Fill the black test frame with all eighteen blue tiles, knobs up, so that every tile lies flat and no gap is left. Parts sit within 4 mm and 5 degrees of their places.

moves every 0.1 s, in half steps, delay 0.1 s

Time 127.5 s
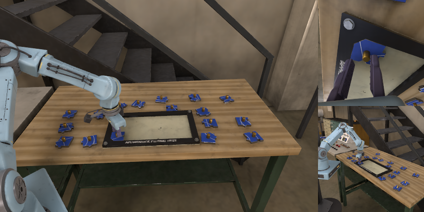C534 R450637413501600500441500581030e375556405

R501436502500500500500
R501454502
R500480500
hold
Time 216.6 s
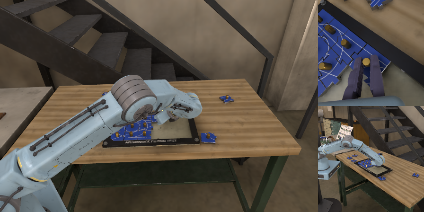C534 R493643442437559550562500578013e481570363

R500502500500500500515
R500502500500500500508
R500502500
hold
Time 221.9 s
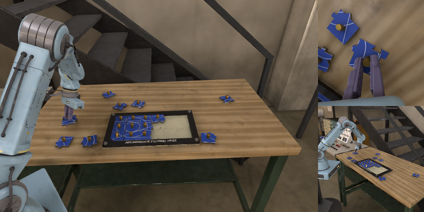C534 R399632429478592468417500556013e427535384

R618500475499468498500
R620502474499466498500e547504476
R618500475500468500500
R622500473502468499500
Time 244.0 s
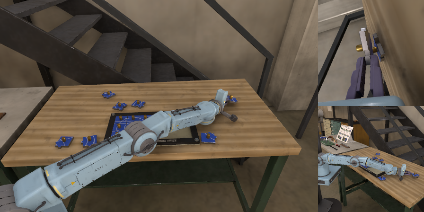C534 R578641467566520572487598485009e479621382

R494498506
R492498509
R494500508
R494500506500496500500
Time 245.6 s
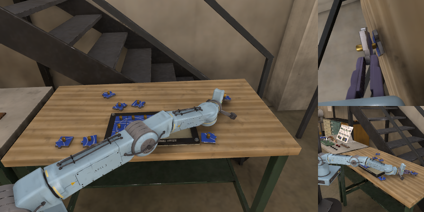C534 R572641470552520583489598483009e480619381

R500498506502504499500
R501498510502510499500
R497498510
R490498508
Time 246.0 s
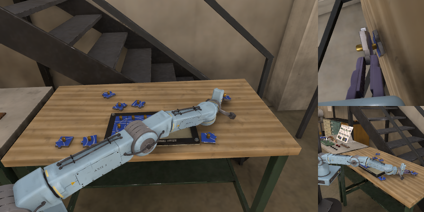C534 R572641472555520581489598484009e479619382

R484498508
R479498512
R477498512
R477498512
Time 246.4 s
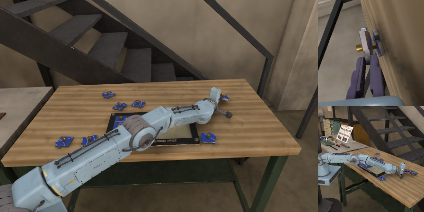C534 R569641473556520581489598484009e478614383

R480498509e497478497
R485498505
R494498502
hold
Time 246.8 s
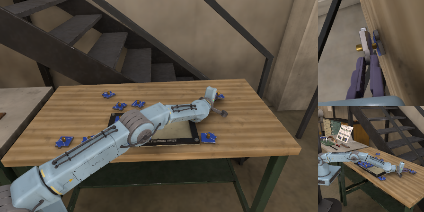C534 R565641475556520581488598484009e476609383

R500498500
hold
hold
R504496501499494498500
R510496499500488500500
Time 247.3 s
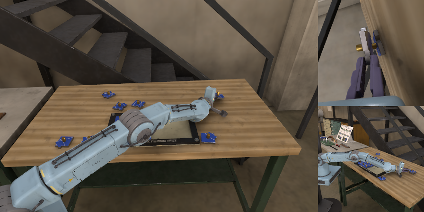C534 R565641475555520581489598483009e477610382

R515496495500486500500
R511498496498484501500
R499498503498488501500
R487500506
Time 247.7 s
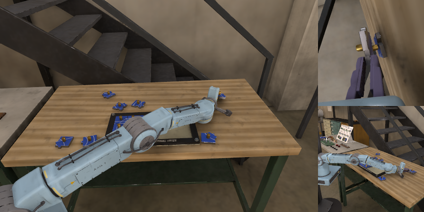C534 R567640475547521586490598481009e479617382

R477496508
R471496508
R471498508
R477498506500498500500
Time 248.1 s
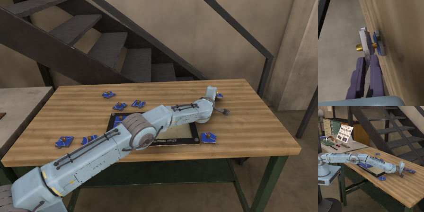C534 R562640476545522586490598480009e478609381

R492496503500494500500
R504494501498488501500
R512496498496486501500
R508496499496486501500
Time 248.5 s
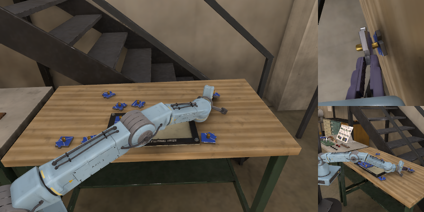C534 R561640477540524589491597478009e478613381

R499498503498490501500
R487500505
R474498505
R466496505e497438486
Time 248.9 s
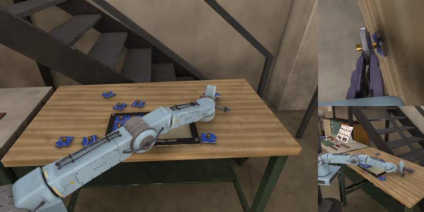C534 R560640477535525590491597476009e478611381

R468496505e497452486
R474498505e497468491
R484500501e500482494
R494498500e501494497
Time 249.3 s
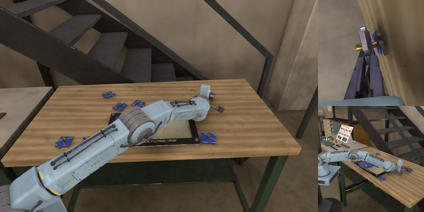C534 R554640478535525590491597476009e478603379

hold
hold
R509494501498494501500
R513494502495488504500
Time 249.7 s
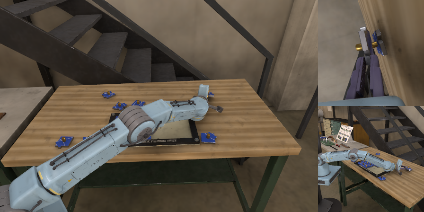C534 R553640478535526590491597476009e478603379

R515496501494486502500
R507496502494486502500
R494498502496492501500
R484498503
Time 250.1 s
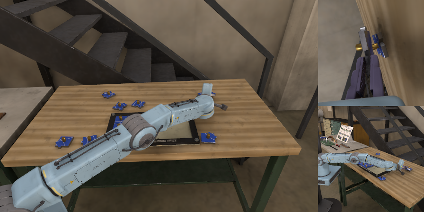C534 R555639479525531592492595470009e478615382

R478494503
R473498503500498500500
R471498501
R471498501
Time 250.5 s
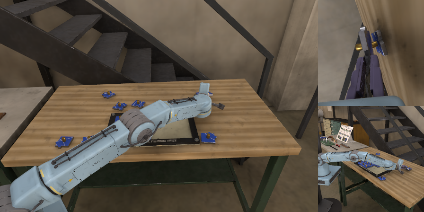C534 R551639479524531592492595470009e477604381

R476498504
R484498503500498500500
R499498503500492500500
R509496501500484500500
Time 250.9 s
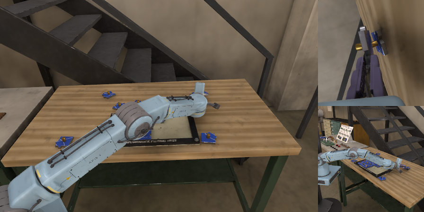C534 R546639479524532592492595469009e476600380

R515498501498482501500
R508498499498484501500
R496500499498490501500
R485498499
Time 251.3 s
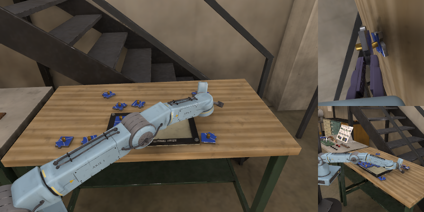C534 R548639480512534593495594467009e478613382

R475498500
R470498500
R468498498e495448487
R468498498e495454485
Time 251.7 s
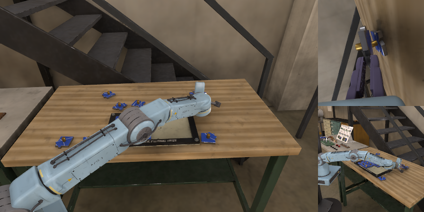C534 R544639480511534593496594466009e477604381

R472496499e496466489
R481498500
hold
R497498499
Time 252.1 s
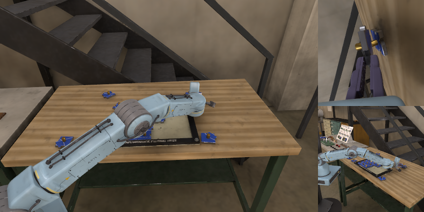C534 R538639479511534593496594466009e476596378

hold
hold
R504494499
R508490497
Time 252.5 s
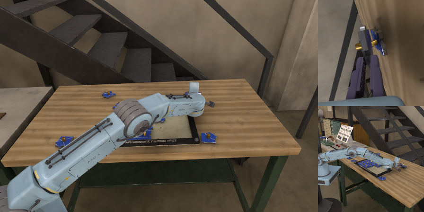C534 R538639479511534593496594466009e476596378

R509478495
R511468490
R511462477501500497500
R512468466504500499500
